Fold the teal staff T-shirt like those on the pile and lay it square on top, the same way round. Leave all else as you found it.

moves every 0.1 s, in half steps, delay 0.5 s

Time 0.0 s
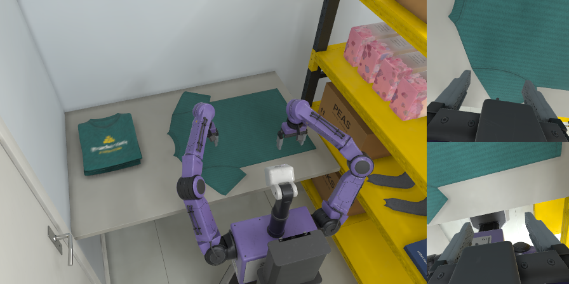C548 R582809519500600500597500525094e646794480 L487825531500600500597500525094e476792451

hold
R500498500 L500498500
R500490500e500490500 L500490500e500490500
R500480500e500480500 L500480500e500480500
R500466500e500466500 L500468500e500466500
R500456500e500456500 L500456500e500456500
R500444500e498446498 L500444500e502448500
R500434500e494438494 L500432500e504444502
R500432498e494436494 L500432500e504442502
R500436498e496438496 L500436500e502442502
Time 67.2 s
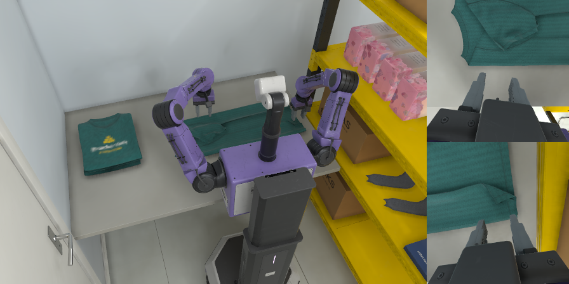C548 R606835588500600500596500529043e622724527 L486799556499600500600501509043e458722481

Re492468534 Le496454520
R500498500e492470532 L500498500e498456520
Re494474528 Le498460518
Re494478524 Le500466516
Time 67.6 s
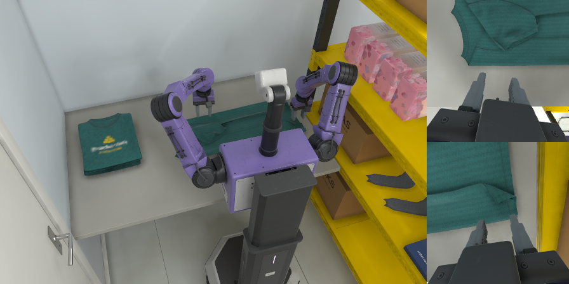C548 R606835588500600500596500529043e621718532 L487799556499600500600501509043e457714483

Re494482520 Le500472514
hold
Re498490510 L500498500e500484506
hold
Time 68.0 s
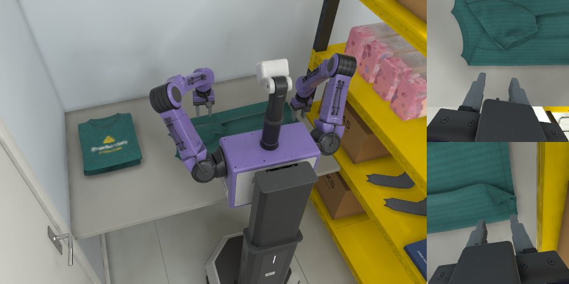C548 R606835588500600500596500529043e620715536 L487799556499600500600501509043e457709486

hold
hold
hold
hold
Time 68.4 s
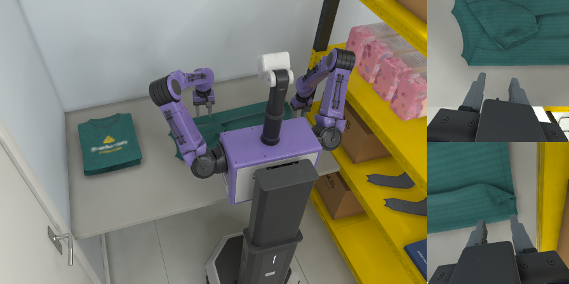C548 R606835588500600500596500529043e619712540 L487799556499600500600501509043e457704489

R498498500
B500500498
R496498500 L502498500 B501500497
L504498502500502500500 B501500495
R494500500500498500500 L506500504 B501500494
R492500500 L506500504 B501500493
R490500500500496500500 L506500504 B502500492
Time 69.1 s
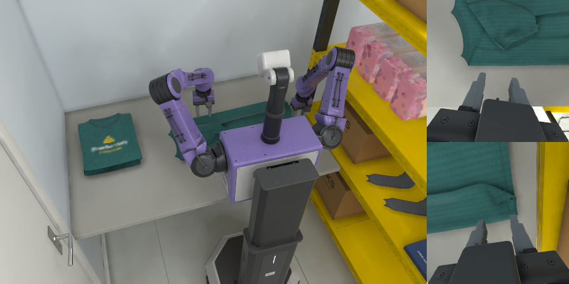C548 R606835588500600500596500529043e619711541 L486798556499600500600501509043e457703489

R486500500 L506500504500502500500 B502500490
R484500500500496500500 L506500504 B503500489
R482500502500496500500 L506500504 B503500488
R478500502500494500500 L506500502 B503500487
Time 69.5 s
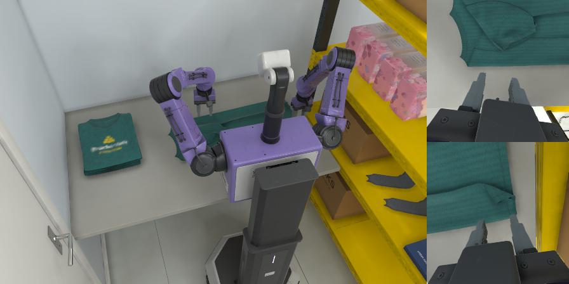C548 R607835587500600500596500528043e619711540 L488798558499600500600501507043e458703491

R474500504500494500500 L506500502500502500500 B503500485
R472498504500492500500 B503500484
R470498506500492500500 L504500502 B504500483
R466498506500492500500 L504500504 B504500483
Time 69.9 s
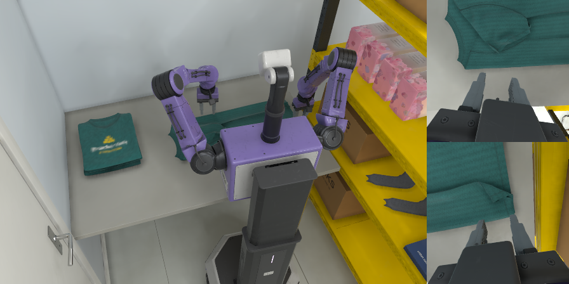C548 R608835587500600500596500527043e620711540 L492798561499600500600501503043e459703495

R462500508500492500500 L504500504500502498500 B504500482
R460500506500490500500 L504500504 B504500481
R458500506500490500500 L504498502 B505500479
R458500506500490500500 L506498502 B505500478
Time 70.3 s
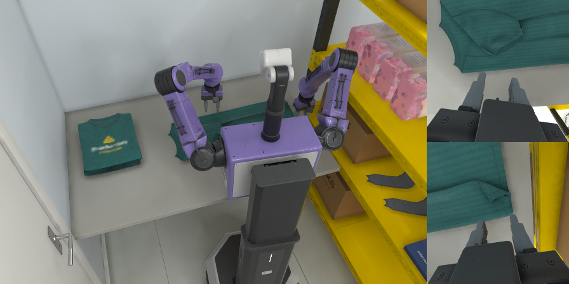C548 R610835586500600500596500526043e622711538 L497798565499600500600501498043e461703502

R456500508500490500500 B505500478
R452500510500490502500 B505500478
R450500510500488502500 L504500500500502500500 B505500477
R448500510500488500500 B505500476
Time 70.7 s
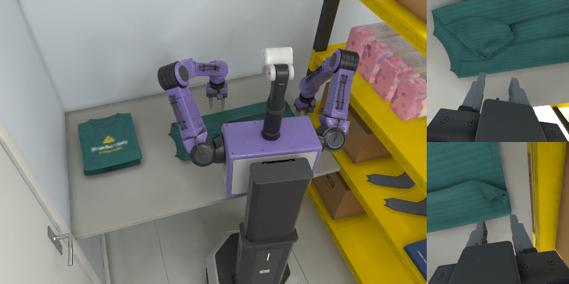C548 R611835586500600500597500526043e622712538 L503799570500600500600500491043e464704509

R448500510500488500500 L504500500 B505500476
R446498510500488500500 B505500475
R444498510500486500500 L502500500 B505500475
R444500510500486500500 L502500500 B506500475
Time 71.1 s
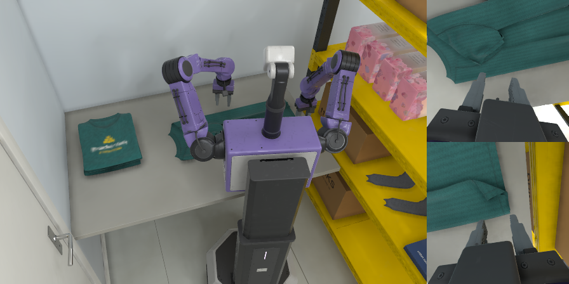C548 R611835586500600500597500525043e623712536 L511798576500600500599500485043e467704517

R442500510500486500500 L502500500 B506500475
R442500512500486500500 L502500502 B506500474
R442500512502486500500 B506500474
R442500512502486502500 B506500474
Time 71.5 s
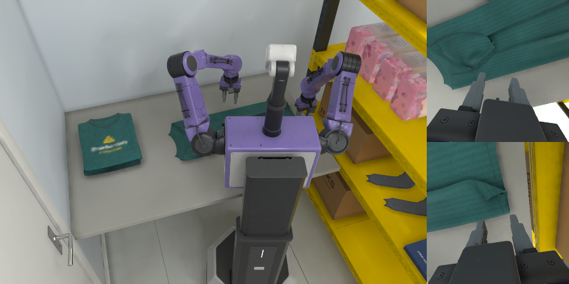C548 R612835585500600500597500524043e624713535 L520798580500600500597500477043e471704526

R440500512500486502500 B505500474
R440500512500486502500 B505500475
R440500512500486500500 B506500475
R440500514500486500500 B506500475
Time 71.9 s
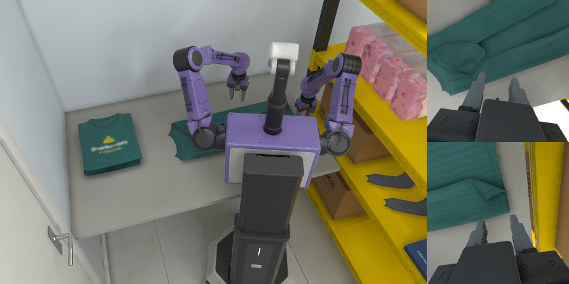C548 R612835585500600500597500525043e624714534 L528798584500600500596500470043e475704532

R442500514500486500500 B505500475
R442500512500486500500 B505500476
R442498510500486500500 L498500498 B505500477
R444498510500486500500 B505500477
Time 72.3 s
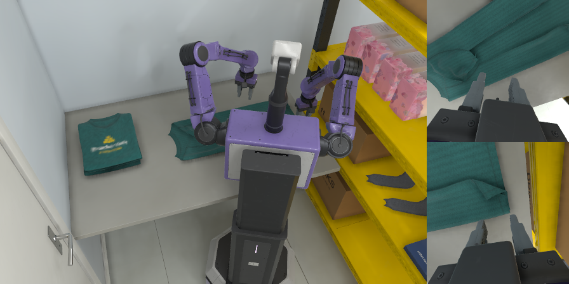C548 R612835585500600500597500525043e625716533 L538798589500600500593500462043e482704542

R444500512500488500500 L496500500 B505500477
R446500512500488500500 B505500478
R446500512500488500500 L496500500 B505500479
R448500512500488500500e484510510 B505500480
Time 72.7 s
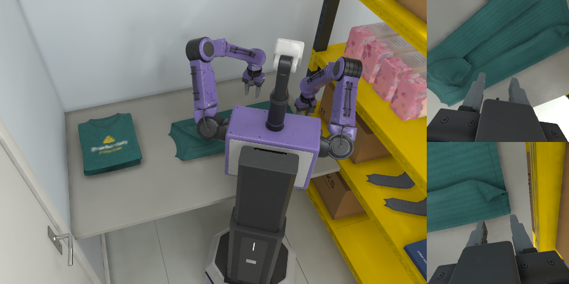C548 R611835586500600500597500525043e625717532 L546798591500600500590500457043e486704547

R450500510500488502500e484510510 L496498498500498500500 B504500481
R452500510500488502500e484510508 L496498500 B504500482
R454500510502488500500e482508508 L496498500 B504500483
R456500510502490500500e480508508 L496500500 B504500484
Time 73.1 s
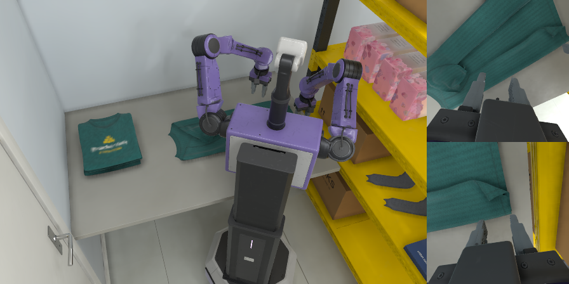C548 R610835586500600500597500526043e624718531 L554798593500600500587500451043e491704553

R460500510500490500500 L494500500 B503500484
R462500510500492500500 B503500485
R464500508500492500500 L494500500500498500500 B503500487
R466500508500492500500 L494500500 B503500489
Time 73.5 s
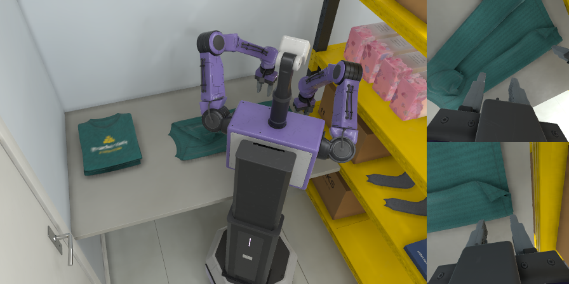C548 R609835586500600500596500526043e625719530 L560798595500600500584500446043e496704558

R468498508500492500500 L492500502 B502500490
R470498506500492500500 L492500500500498500500 B502500491
R474500504 B502500492
R478500506500494500500 L494500500 B502500493
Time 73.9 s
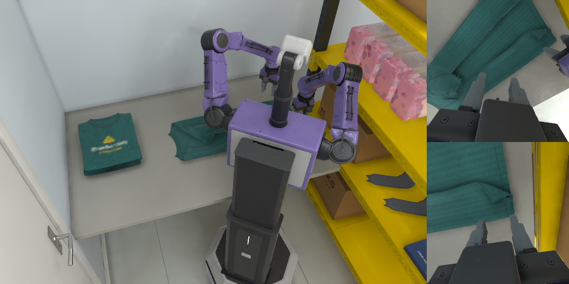C548 R608835587500600500596500527043e625721529 L566798596500600500582500442043e501704563

R480500506 L494500500500498500500 B501500494
R482500506500496500500 L494500502 B501500496
R484500504 L492500500
R488500502500496500500 L492498500500498500500 B500500499
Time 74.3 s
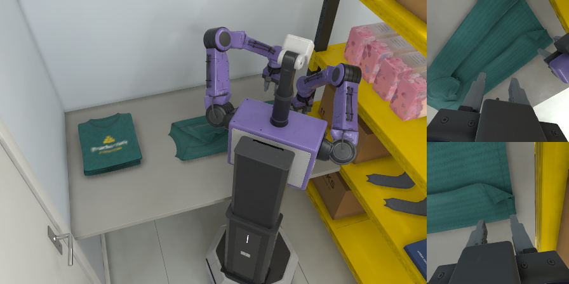C548 R607835587500600500596500529043e624722529 L569798596500600500581500441043e502703564

R492500502 L492500500
R494500502
R496500502 L496500500
hold
